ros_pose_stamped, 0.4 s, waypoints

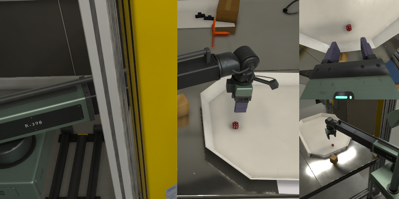R 762 227 914, 0 0 -100, -2 -100 0, 58. Camera 504 -762 1899, -3 72 -70, 100 0 -5
pose: {position: {x: 0.7620, y: 0.2267, z: 0.9135}, orientation: {x: 1.000, y: -0.009, z: -0.001, w: 0.002}}
gripper: {position: 0.0582}

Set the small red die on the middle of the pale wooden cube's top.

pose: {position: {x: 0.7619, y: 0.2265, z: 0.8108}, orientation: {x: 1.000, y: -0.009, z: -0.001, w: 0.002}}
